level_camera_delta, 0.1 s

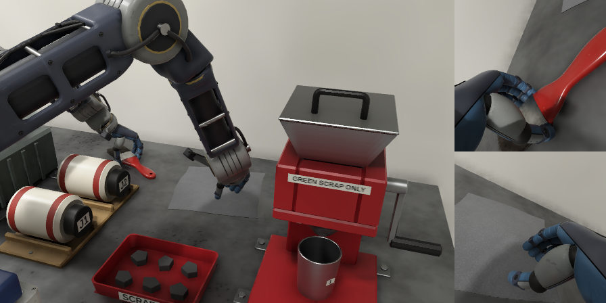R -2 530 851, -29 92 26, 55 -7 83, 35, tips 12 15 104, 18 63 106, 3 63 105, -10 63 102. L -281 568 1083, -1 100 0, -74 -1 -67, 45, tips 11 -8 104, 18 -65 105, 3 -66 105, -11 -66 102. Camera 580, 0 45 89, 100 -1 0

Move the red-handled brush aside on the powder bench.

R515503493491490487501t501500500i500500500m500500500r500500500 L500501500500500500485t502468493i499516497m500511497r500504499
